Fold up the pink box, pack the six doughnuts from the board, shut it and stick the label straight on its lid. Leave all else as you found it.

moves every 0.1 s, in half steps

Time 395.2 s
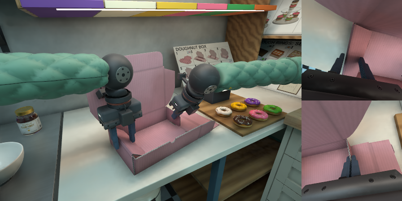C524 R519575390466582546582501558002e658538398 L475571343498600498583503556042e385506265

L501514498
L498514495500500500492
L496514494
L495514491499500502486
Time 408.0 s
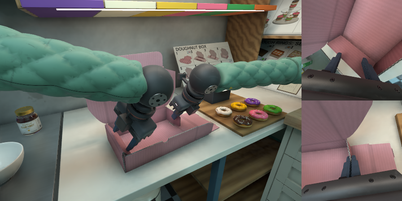C524 R519575389466582545581501559002e659538397 L471565348454583532557555439060e396485275

L487498505488488492500
L488498505487490491520
L490500506487494491500
L490500506487496491500
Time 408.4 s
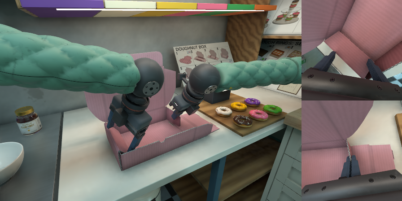C524 R519575389466582545581501559002e659538397 L469565350458589520565544438092e395486274

L494498504
hold
L499498497500500500500
hold
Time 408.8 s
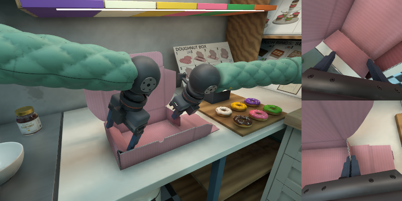C524 R519575389466582545581501559002e659538397 L468565351460590517566541437092e395487274

L498498499500500500504
L498496504502498501500
L498494508502494501500
L494494513502488501500
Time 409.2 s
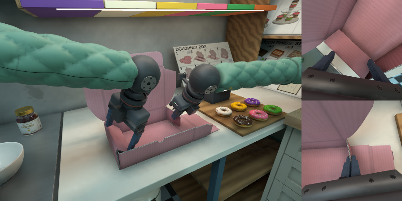C524 R519575389466582545581501559002e659538397 L468565352459590516568542440096e395487275

L490496515502484501497e510502516
L490500515504484502500
L490502515504486502507
L494500508
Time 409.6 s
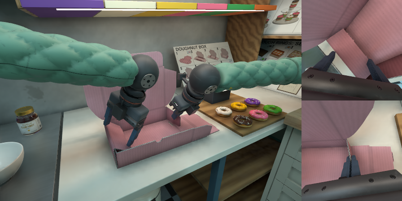C524 R519575389466582545581501559002e659538397 L466565356457589513574543448093e397487277

hold
hold
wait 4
L497498496
hold
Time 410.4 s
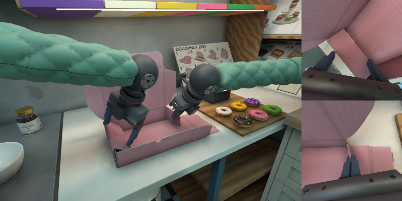C524 R519575389466582545581501559002e658538397 L466565356457589513574543448093e397487277

hold
hold
L499500497
L499502497
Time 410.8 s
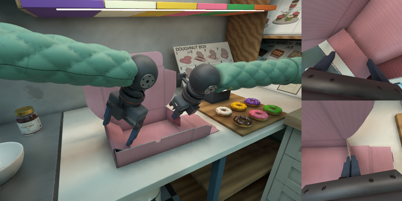C524 R519575389466582545581501559002e659538397 L466565356457589513574543448093e397487277

L499506497
L499506497
L499506497
L499506497
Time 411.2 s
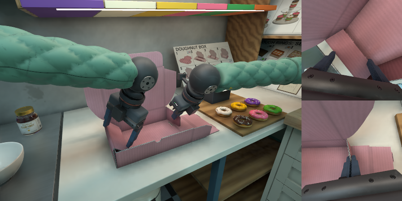C524 R519575389466582545581501559002e659538397 L466566356457589513574543448093e397488277

L499506497
L499506497
hold
L499504497
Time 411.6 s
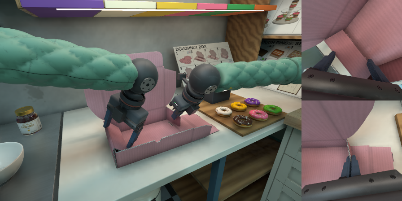C524 R519575389466582545581501559002e659538397 L466567356457589513574543448093e397488277

L499506497
L499508497
hold
hold
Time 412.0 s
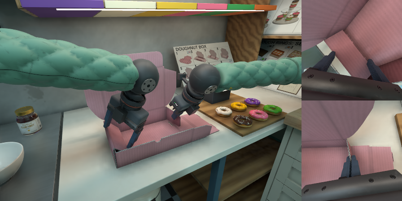C524 R519575389466582545581501559002e658538397 L466568356456589513573544448093e397488278

L497506496499504497500
L496506494499508497496
L495506493499512497500
L492506494498514499492
